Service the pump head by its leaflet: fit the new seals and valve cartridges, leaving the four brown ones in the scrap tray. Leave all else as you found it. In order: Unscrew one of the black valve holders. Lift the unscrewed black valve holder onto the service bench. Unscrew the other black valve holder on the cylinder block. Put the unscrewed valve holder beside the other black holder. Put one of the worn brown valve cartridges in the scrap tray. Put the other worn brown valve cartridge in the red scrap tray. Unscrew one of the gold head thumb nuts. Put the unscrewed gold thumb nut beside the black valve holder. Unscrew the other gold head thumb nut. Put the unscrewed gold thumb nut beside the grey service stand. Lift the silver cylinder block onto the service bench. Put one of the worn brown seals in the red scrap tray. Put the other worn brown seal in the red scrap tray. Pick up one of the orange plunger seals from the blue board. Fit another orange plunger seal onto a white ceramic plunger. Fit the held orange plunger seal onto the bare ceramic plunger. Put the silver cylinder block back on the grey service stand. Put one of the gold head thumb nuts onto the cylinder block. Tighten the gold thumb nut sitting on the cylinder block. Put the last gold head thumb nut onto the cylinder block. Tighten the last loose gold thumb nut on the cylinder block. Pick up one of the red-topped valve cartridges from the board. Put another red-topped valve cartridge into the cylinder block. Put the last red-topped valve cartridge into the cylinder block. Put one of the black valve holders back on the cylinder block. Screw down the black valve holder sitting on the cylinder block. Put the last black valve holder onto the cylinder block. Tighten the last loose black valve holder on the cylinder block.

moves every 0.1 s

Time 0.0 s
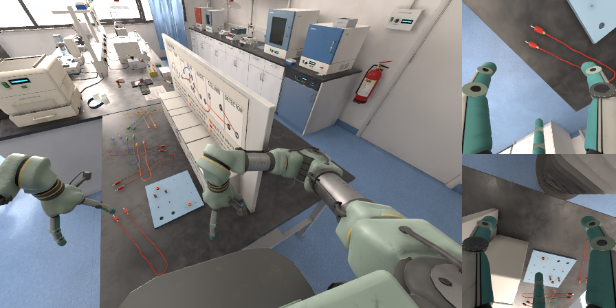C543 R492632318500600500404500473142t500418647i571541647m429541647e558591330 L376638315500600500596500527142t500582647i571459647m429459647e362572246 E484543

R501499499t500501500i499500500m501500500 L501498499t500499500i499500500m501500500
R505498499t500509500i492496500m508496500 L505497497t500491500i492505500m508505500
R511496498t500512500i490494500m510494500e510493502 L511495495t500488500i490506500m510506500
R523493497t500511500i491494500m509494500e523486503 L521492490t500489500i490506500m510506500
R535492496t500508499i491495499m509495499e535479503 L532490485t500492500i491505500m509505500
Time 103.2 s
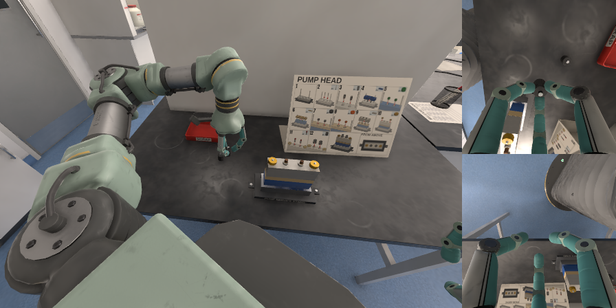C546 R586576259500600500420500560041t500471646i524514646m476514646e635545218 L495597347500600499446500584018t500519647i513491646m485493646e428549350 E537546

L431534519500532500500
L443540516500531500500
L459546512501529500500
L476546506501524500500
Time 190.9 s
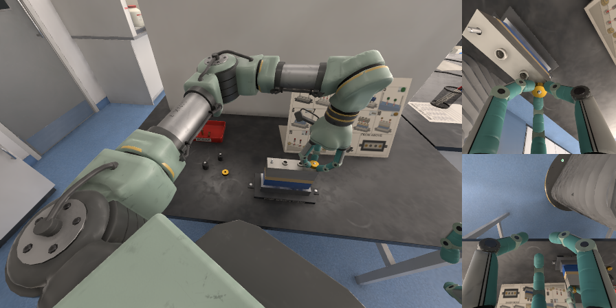C546 R586576259500600500420500560041t500471646i524514646m476514646e635545218 L560592328500600500522500598019t500518646i516493646m486490646e493541348 E537546

L500499500500423500500
L500499500500424500500
L499499500500424500500
L499498500500424500500
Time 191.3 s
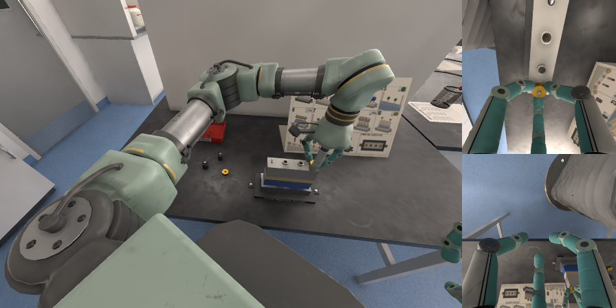C546 R586576259500600500420500560041t500471646i524514646m476514646e635545218 L560592328500600500441500581019t500518646i516493646m486491646e494546349 E537546

L499498500500424500500e508519498
L499498500500424501500
L499498500500427500500
L499498500500447500500
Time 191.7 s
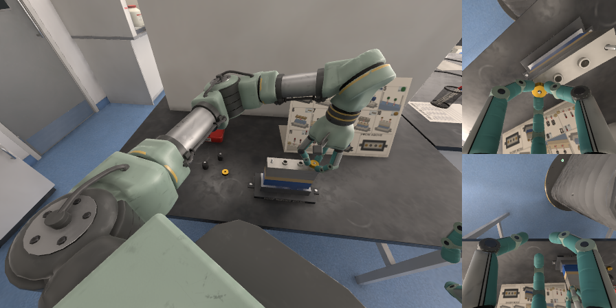C546 R586576259500600500420500560041t500471646i524514646m476514646e635545218 L560592328500600499401500512019t500518646i516493646m486491646e496552348 E537546

L499498500500470500500
L498498500500488500500
hold
hold
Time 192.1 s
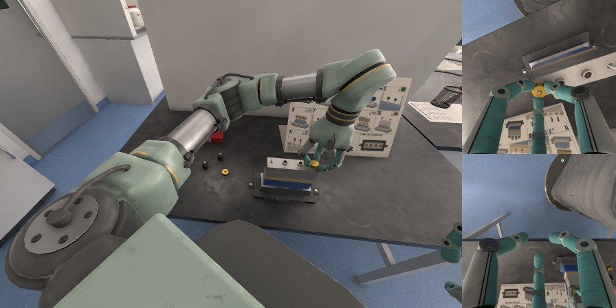C546 R586576259500600500420500560041t500471646i524514646m476514646e635545218 L560592328500600499400500494019t500518646i516493646m486491646e496554348 E537546

hold
L498499500500502500500t500497499i494501498m506504497
L499498500500506500500t500501500i499500500m501500500
L498496500500516500500t500502500i501499500m499499500
L498494500500528500500t500503500i502499500m498499500
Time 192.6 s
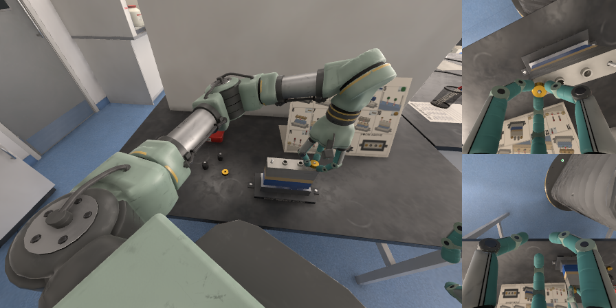C546 R586576259500600500420500560041t500471646i524514646m476514646e635545218 L560592328500600499400500500022t500520646i517492647m485490647e496553348 E537546

L498493500500546500500i502499500m498499500
L499493500500561500500
L499494500500572500500i502499500m497499500
L499496499500577500500t500501500i501498500m497499500e497483500
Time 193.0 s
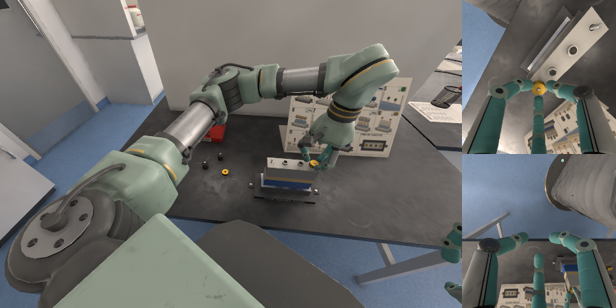C546 R586576259500600500420500560041t500471646i524514646m476514646e635545218 L560590329499600500417500556026t500522646i519491647m483489647e495547348 E537546

L499498499500578500500i501498500
L499499499500579500500t500501501
L499499499500579500500i501499500
L498498499500579500500
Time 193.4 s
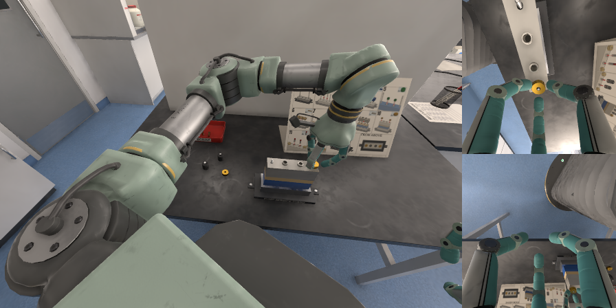C546 R586576259500600500420500560041t500471646i524514646m476514646e635545218 L560590328499600500490500599029t500523647i520489647m480488647e494542348 E537546

L498498499499579500500
L498499500499578500500
L498499500499578500500
L498499500500579499500e499489498
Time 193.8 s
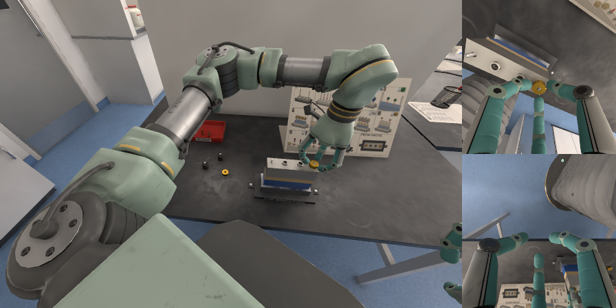C546 R586576259500600500420500560041t500471646i524514646m476514646e635545218 L560590328499600500570500572030t500523647i520489647m480488647e493536348 E537546

L498499499500579499500
L498499499500579499500
L499498500500579500500
L499498500500579500500
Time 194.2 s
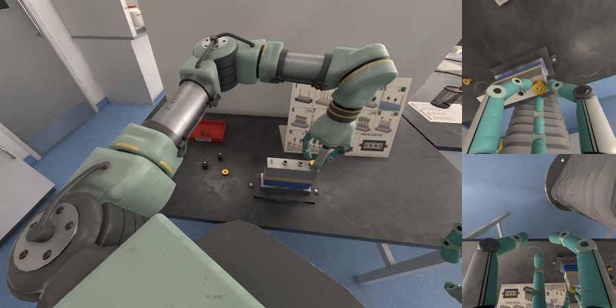C546 R586576259500600500420500560041t500471646i524514646m476514646e635545218 L560590328500600500600500492030t500523647i520489647m480488647e492532347 E537546

L499498500500579500500
L499499500500579500500
L499499500500579500500
L498499499500579500500e501495498
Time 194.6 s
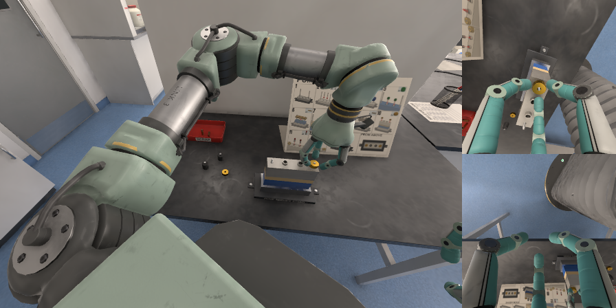C546 R586576259500600500420500560041t500471646i524514646m476514646e635545218 L560590329500600500557500418030t500523647i520489647m480488647e492528346 E537546

L499500499500579500500
L498503499500579500500
L499505500500579500500
L498505499499575500500
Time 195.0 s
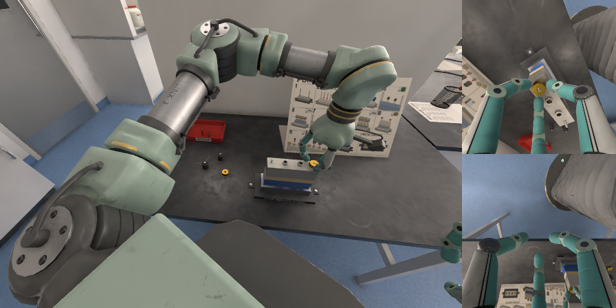C546 R586576259500600500420500560041t500471646i524514646m476514646e635545218 L560591328500600500474500404030t500523647i520489647m480488647e492526345 E537546

L499504499499554500500
L499501499500531500500
hold
L498499500
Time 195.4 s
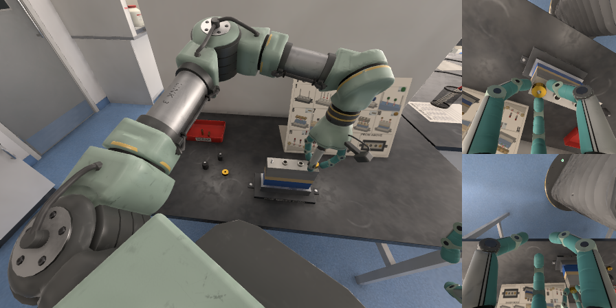C546 R586576259500600500420500560041t500471646i524514646m476514646e635545218 L560592328500600500432500426030t500523647i520489647m480488647e492525345 E537546

hold
hold
L498499500500498500500t500494500i495502500m505503500
L499499500500496500500
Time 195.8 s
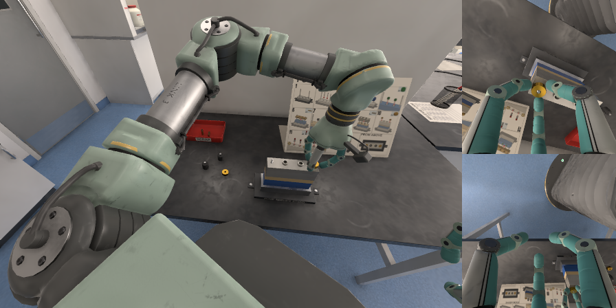C546 R586576259500600500420500560041t500471646i524514646m476514646e635545218 L560592328500600500432500426025t500520647i519490647m482489647e492525345 E537546

L499499500500494500500t500494500
L499499500500492500500t500499500i499500500m505503500
L499499500500481500500t500498499i498501499m502502499
L499499499500468499500t500494497i493504497m506504497
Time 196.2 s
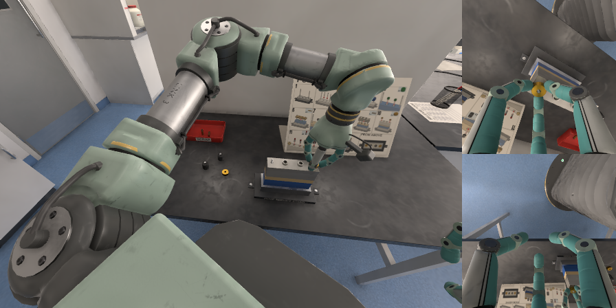C546 R586576259500600500420500560041t500471646i524514646m476514646e635545218 L560592329500600500443500418021t500519647i517490647m485491647e492525345 E537546

L499499499500451499500t500490496i489506495m509506495
L499499499500438499500t500492497i492505496m507506496
L499499499500429500500
L499499499500425500500
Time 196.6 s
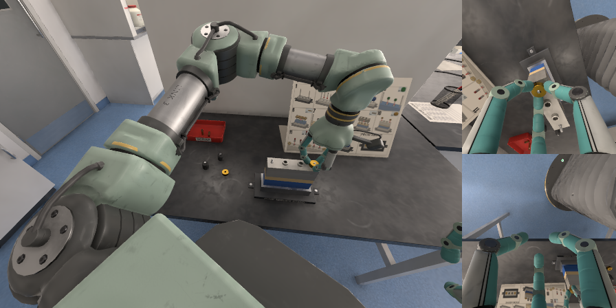C546 R586576259500600500420500560041t500471646i524514646m476514646e635545218 L560592328500600500507500400019t500517647i516491646m486491647e492527346 E537546

L499499500500424500500t500492496i492505496m508507495e503513503
L500499500500424500500t500491496i491506495m509508495
L499499500500424500500t500490496i490506495m510508494
L499498500500424500500
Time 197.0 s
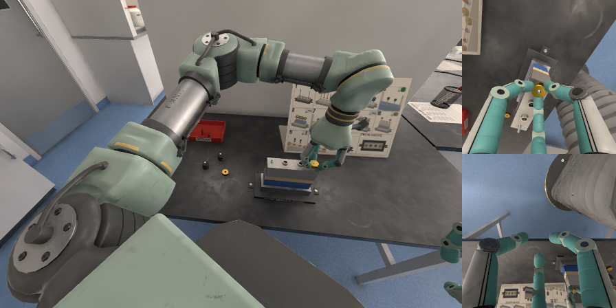C546 R586576259500600500420500560041t500471646i524514646m476514646e635545218 L560592328500600500579500439019t500517647i516491646m486491647e492531347 E537546

L499498500501424500500
L499498500501423500500
L499498500501423500500e501515503
L499498500500423500500
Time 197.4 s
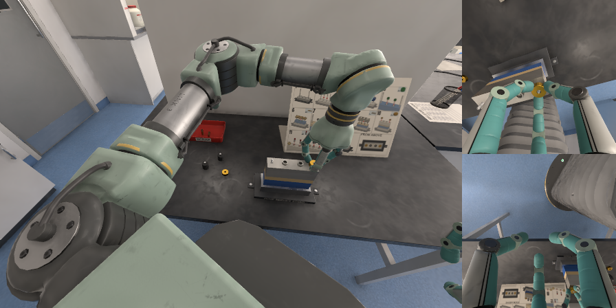C546 R586576259500600500420500560041t500471646i524514646m476514646e635545218 L560592328500600500598500519019t500517647i515491646m486491647e492534347 E537546

L499499500500424500500
L499498500500424500500i491507495m509509494
L498498500500424500500
L498498501500423500500
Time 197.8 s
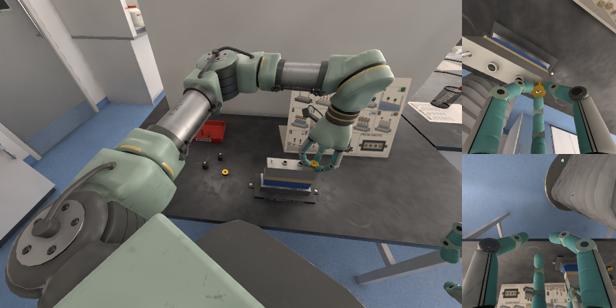C546 R586576259500600500420500560041t500471646i524514646m476514646e635545218 L560592328500600500551500586019t500517647i515491646m486491647e493539348 E537546

L498498501500423500500
L498498500500423500500e504519501
L498499500500424500500
L499499500500424500500
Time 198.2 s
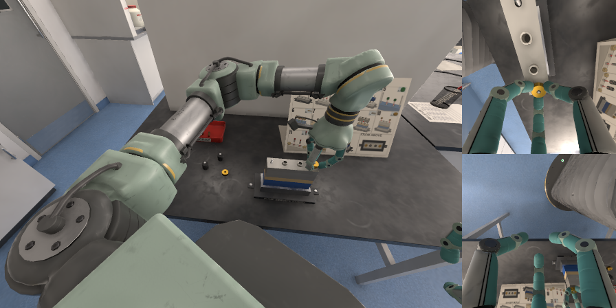C546 R586576259500600500420500560041t500471646i524514646m476514646e635545218 L560592329500600500469500595019t500517647i515490646m486491646e493545349 E537546

L499499500500424500500
L499498500500424500500
L498498500500424500500
L498498500500427500500
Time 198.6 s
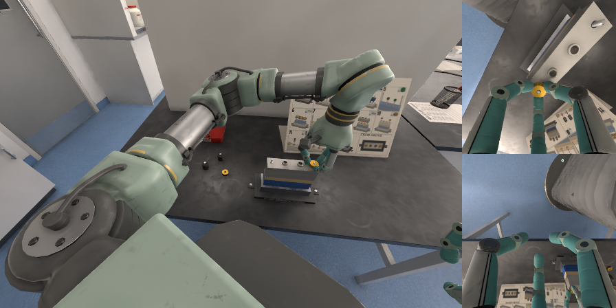C546 R586576259500600500420500560041t500471646i524514646m476514646e635545218 L560592329500600500408500540019t500517647i516491646m486491646e495550349 E537546

L498498500500447500500
L498498499500470500500
L498498499500488500500t500492496i492506496m507509495
Lt500493496i494505497m505508496
